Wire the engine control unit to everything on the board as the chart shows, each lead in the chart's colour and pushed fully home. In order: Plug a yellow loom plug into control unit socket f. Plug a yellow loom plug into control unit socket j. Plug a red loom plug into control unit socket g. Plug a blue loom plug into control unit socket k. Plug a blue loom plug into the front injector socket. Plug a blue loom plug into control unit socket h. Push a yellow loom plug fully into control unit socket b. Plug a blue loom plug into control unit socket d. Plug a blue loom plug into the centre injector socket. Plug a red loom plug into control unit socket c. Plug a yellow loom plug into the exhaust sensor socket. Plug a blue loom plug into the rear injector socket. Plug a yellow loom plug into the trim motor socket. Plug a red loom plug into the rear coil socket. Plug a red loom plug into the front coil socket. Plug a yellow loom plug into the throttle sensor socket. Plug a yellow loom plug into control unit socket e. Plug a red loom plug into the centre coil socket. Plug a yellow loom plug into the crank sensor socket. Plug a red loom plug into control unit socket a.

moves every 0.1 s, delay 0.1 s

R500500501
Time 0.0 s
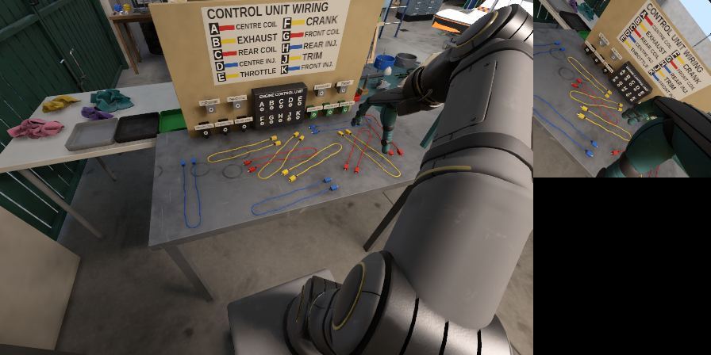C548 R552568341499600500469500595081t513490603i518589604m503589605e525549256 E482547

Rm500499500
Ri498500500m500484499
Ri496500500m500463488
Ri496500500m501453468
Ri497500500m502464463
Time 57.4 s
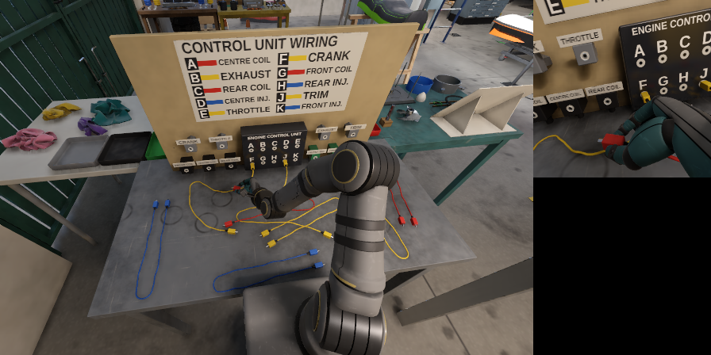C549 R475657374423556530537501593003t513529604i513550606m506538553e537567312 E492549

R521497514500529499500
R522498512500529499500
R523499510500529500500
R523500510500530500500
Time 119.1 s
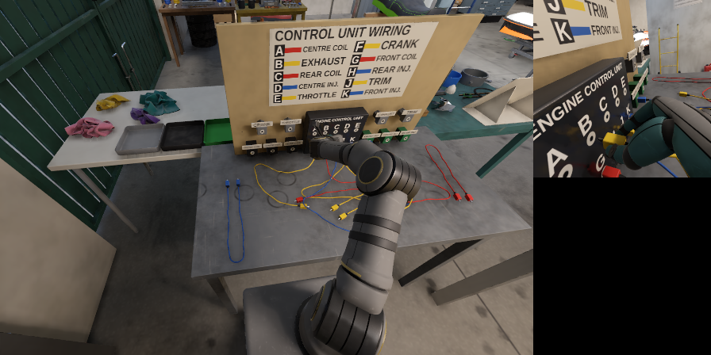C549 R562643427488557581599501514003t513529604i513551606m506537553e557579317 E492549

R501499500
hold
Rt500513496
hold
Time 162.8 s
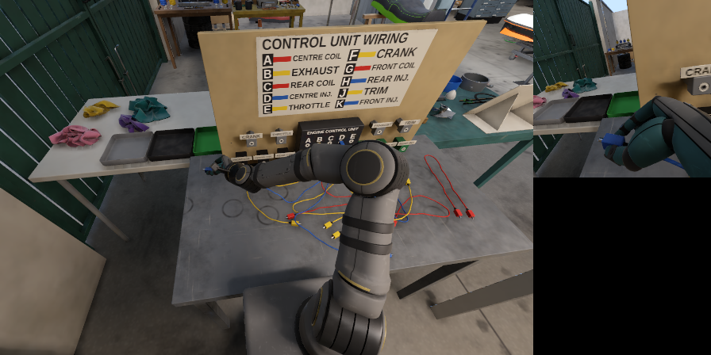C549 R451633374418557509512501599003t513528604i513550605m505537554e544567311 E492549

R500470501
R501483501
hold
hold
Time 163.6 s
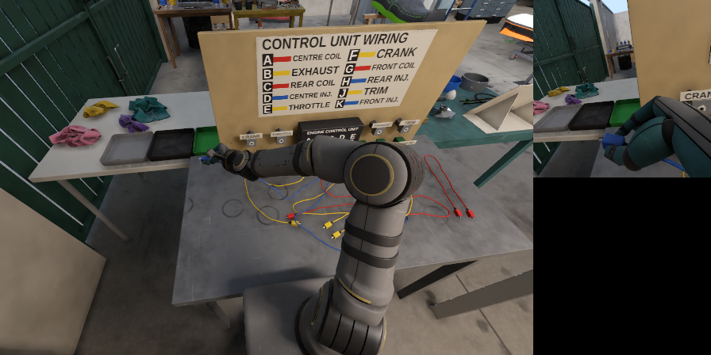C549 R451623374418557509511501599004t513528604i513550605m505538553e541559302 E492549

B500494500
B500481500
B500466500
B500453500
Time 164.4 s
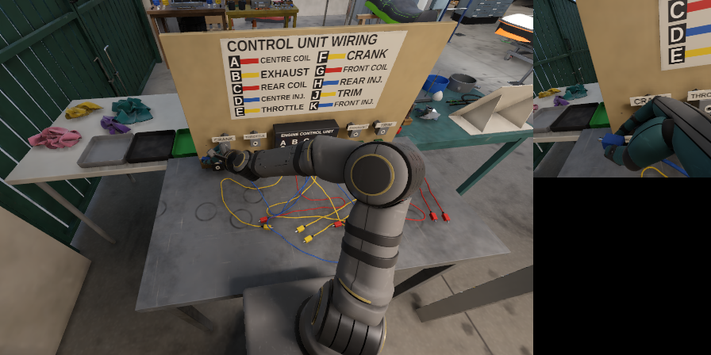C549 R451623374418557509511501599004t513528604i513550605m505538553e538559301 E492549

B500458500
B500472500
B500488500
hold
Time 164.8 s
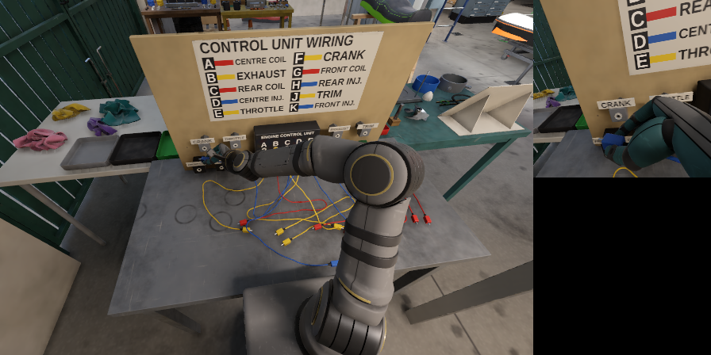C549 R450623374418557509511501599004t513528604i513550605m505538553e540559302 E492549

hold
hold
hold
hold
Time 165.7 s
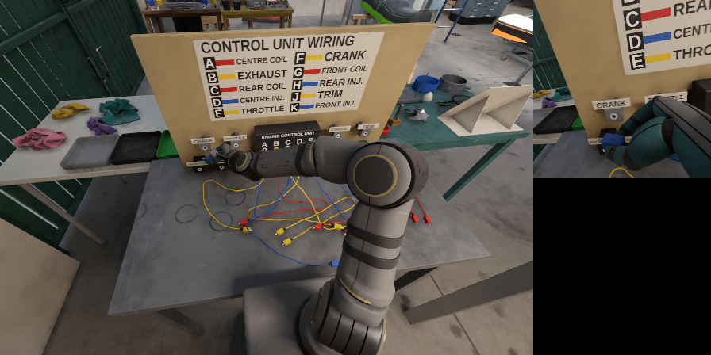C549 R455623375419557512515501599004t513528604i513550605m505538553e543558301 E492549

R560499513500516500500
R561500515500517500500t502514495i502487495
R562500515500517500500t502517494i503484494
R561500515500517500500t502519493i503482493
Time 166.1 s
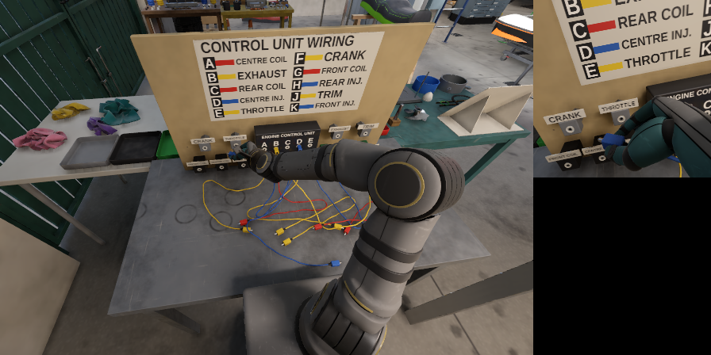C549 R475623380422557527534501594004t513528604i513550605m505538553e548555294 E492549

R561500516500517500500t503521491i504479491
R561501517500517500500t503524490i505477489
R562501517500517500500t503522491i504479490
R562500517500517500500t501514495i502486495e505499494
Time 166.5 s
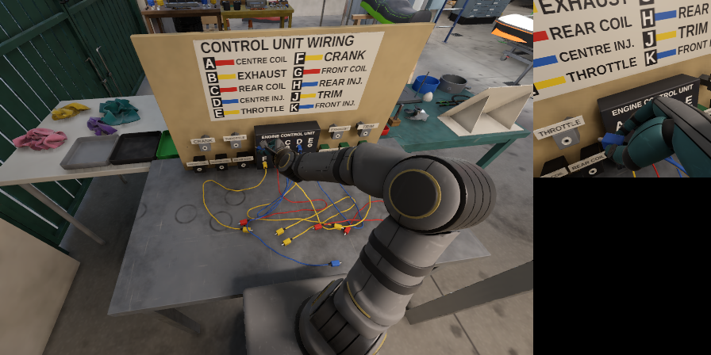C549 R498623387430556543553501585003t514529604i513550605m505538553e550553288 E492549

R562500515500518499500t501510497i502489497e504499495
R562500513500518499500
R562500509500518500500i502489496
R563500507500518500500
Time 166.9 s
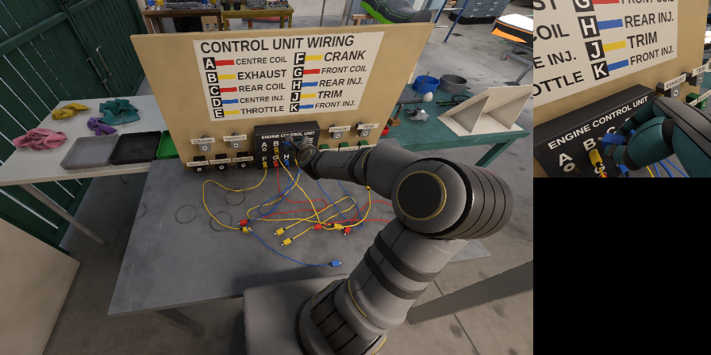C549 R521623393441557558570500571004t514528604i513551606m505538553e552553286 E492549

R563500505500518500500
R563501505500517500500
R561507506500517500500
R559516507500517500500
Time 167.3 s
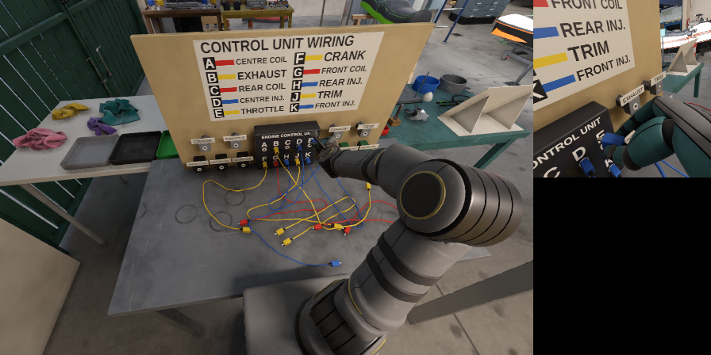C549 R545623396455556569584501554004t514528604i513550605m505538553e553553285 E492549

R555527508500516499500t501513496i502488496
R551535508500515499500e531524522
R547541508500513500500t501515494i502485494
R544545508500513500500t502518493i503482492
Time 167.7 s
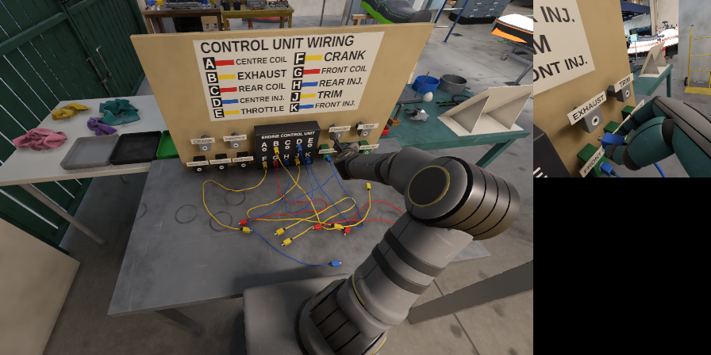C549 R568633399472556578594500534004t514528604i514550605m505538553e564561293 E492549

R541547510500512500500t502520492i504480491
R538548513500511499500t502522491i504478490
R531546520500510500500t502525489i504476488
R523541526500508500500
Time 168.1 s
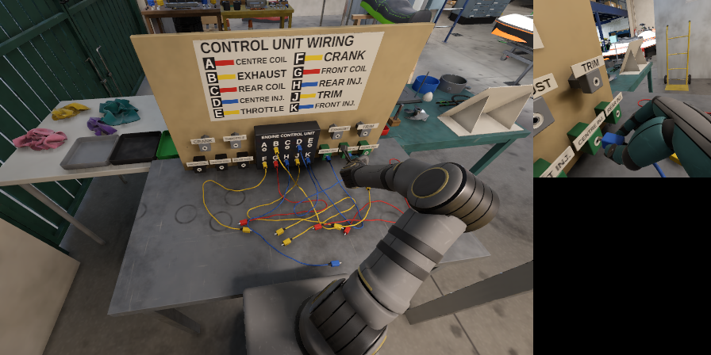C549 R583651403484557581598500520003t514528604i513550605m505538553e573575303 E492549

R511531527
R503520523i504476488
R498509515
hold
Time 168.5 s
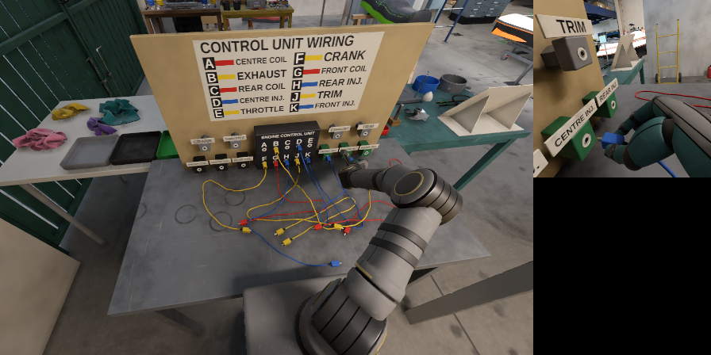C549 R588661411488557581599501514003t514529604i514550605m505538553e573585310 E492549

Rt502518493i503482492
Rt501510497i502489497
Ri502489496
R500499500
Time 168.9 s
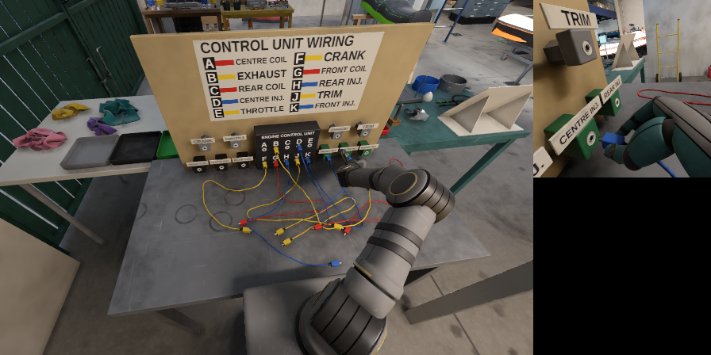C549 R588662413488557582599501514003t514528604i513550605m505538553e572586311 E492549

hold
R500499502497500499500t501510497i502491497
R499498505492500498500t500509497i501492497e492497504
R498497508490500498500
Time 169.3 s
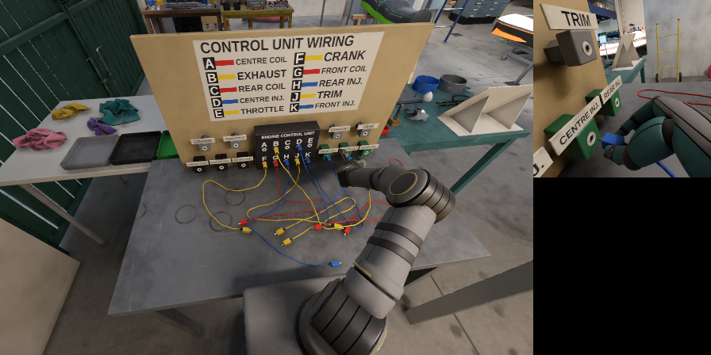C549 R588662413488557581599500514004t514528604i513550605m505538553e572586311 E492549

R498497508t500508498
R498498507i501493498
R499500506t501507498
R499500505
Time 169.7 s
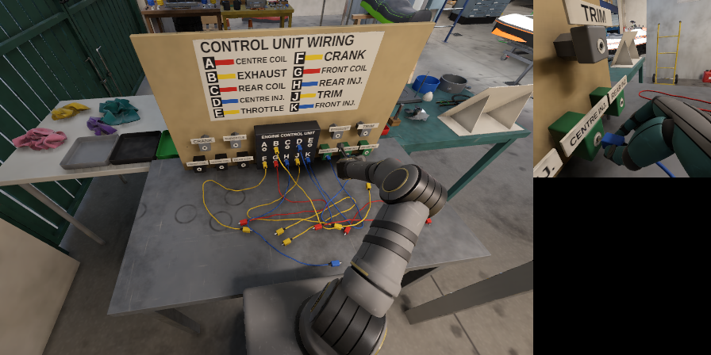C549 R587661416489564576599500514004t514528604i513550605m505538553e569585313 E492549

hold
Rt501508497i501491497
Rt502510497i502490497
Rt502511496i502488496
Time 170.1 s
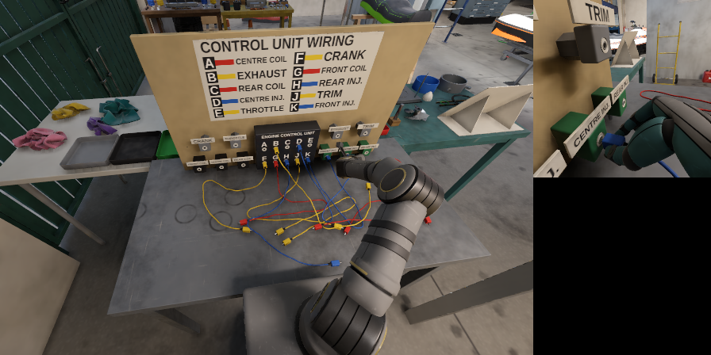C549 R587661417489564576599500514004t513528604i513551605m505538553e569586314 E492549

Rt502513496i502487495
R499500503t502520493i503481492
R499500505t503522491i504478490
R498500507t503522491
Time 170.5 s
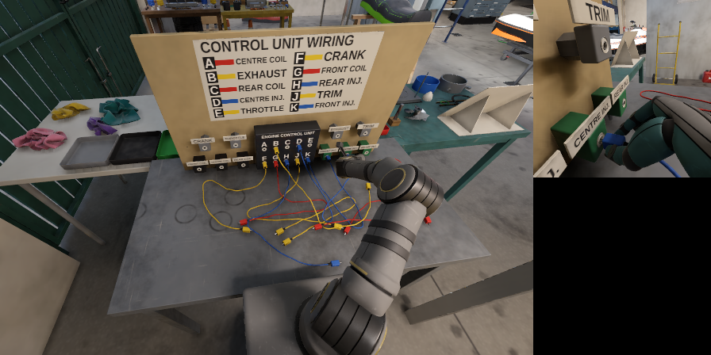C549 R587661417490564576599500514003t513529604i516550605m505538553e569586314 E492549

R496500508i502477489
R495500509t505521491
R495501509
R496501509
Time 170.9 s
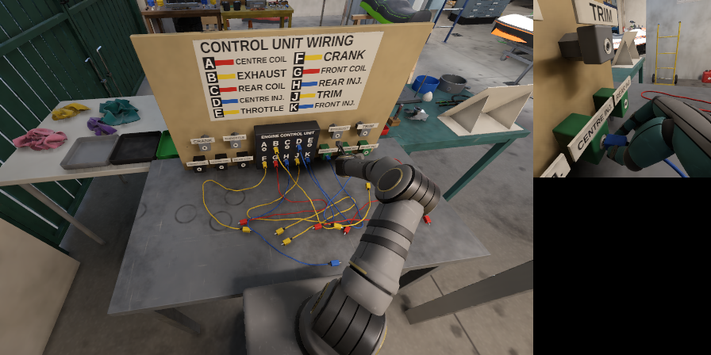C549 R587661419490565576599500514002t511529604i513550605m505538553e568587315 E492549

R497501509t507521491i504478490
hold
hold
hold
R498500501
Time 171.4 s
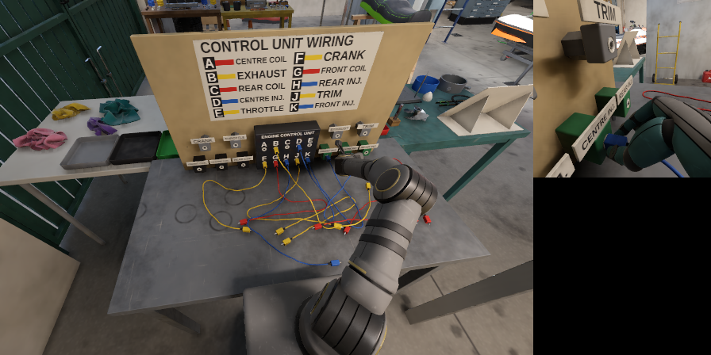C549 R587661420490565576599500514003t511529604i514550605m505538553e568587316 E492549

R499500496t506516494i503483493
R499500496t502506498i501494498
Rt498500500i499500500
Rt497499500i499501500
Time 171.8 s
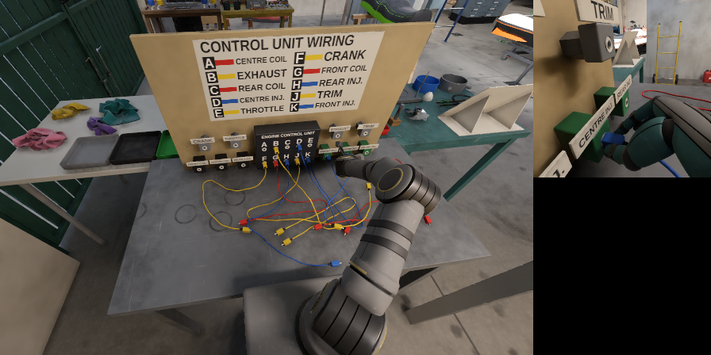C549 R587662418489564576599500514004t514528604i515551605m505538553e568586314 E492549

Rt498498500i499501500
Rt499498499i500501499
Rt500494500i500505500m500500501
Rt500492500i499509499m500500502
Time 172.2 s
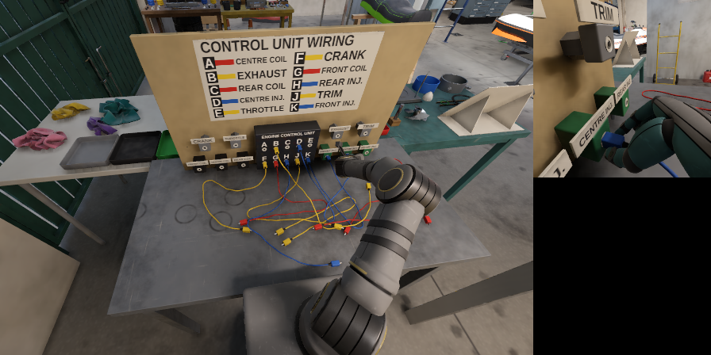C549 R586661418489564576599500514007t512526604i513554605m505538553e568586314 E492549

Rt501493501i499508500m500500505
Ri499504500m500500505
Rt501497500m500500505
Rm500500504
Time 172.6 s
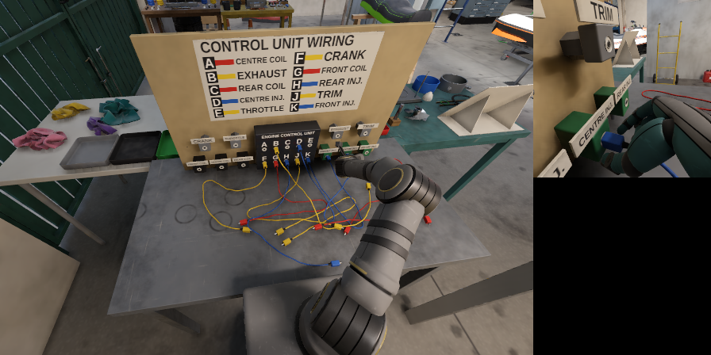C549 R586661418489564576599500514019t512518604i512562605m505538558e568586314 E492549

Rt500499500m500499504
Rm500500502
Rm500500501
Rm500500501
R500498499
R501492492
R502483482501498500500
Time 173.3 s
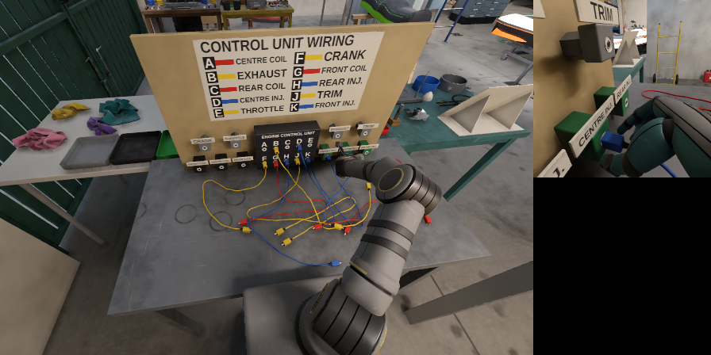C549 R586661418489564576599500514019t512517604i512562605m505537562e568586314 E492549

R501474471501494501500
R499471463501488501500
R496477464501483501500
R492485468501479500500e520483460
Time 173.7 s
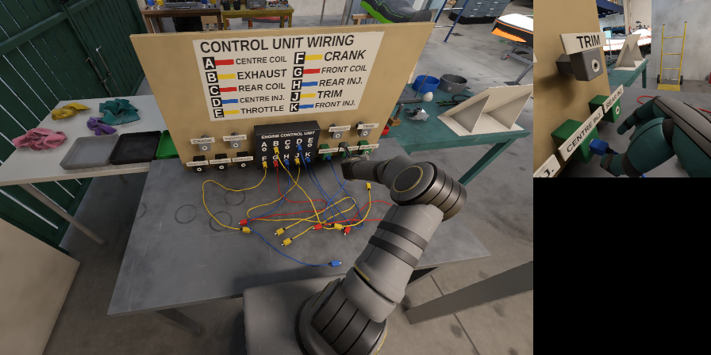C549 R586652407482563575597500523019t513517604i512562605m505537562e571573302 E492549

R490491473500477500500e525493461
R490492475500477501500
R490493476501477501500
R490493476501477501500
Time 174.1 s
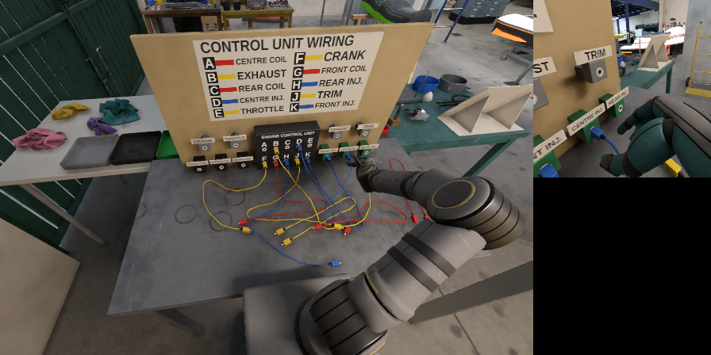C549 R582649396462563568587500549019t513517604i512562605m505537562e580572288 E492549

R490493476501477501500
R490493476501476501500
R490494476501476501500
R490495476501477501500
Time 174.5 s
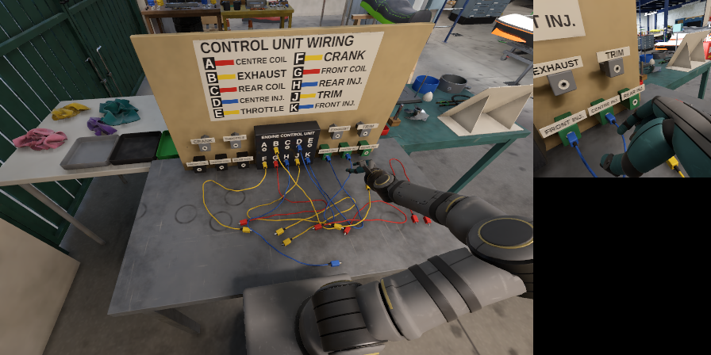C549 R578647388446562557572500569019t513517604i512562605m505537562e588577277 E492549

R490498476501477501500
R490500476501477502500
R491503477501477502500
R491505478501477502500
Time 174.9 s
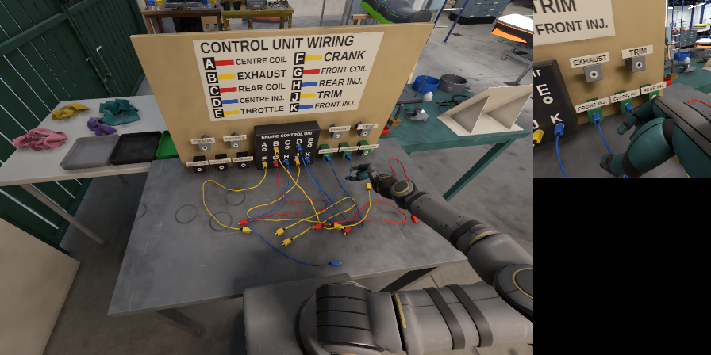C549 R574646379431561539550500587019t513517604i512562605m505537562e596590264 E492549

R489507478500477501500
R489508477500477501500
R488509477500477501500
R489510478500477502500
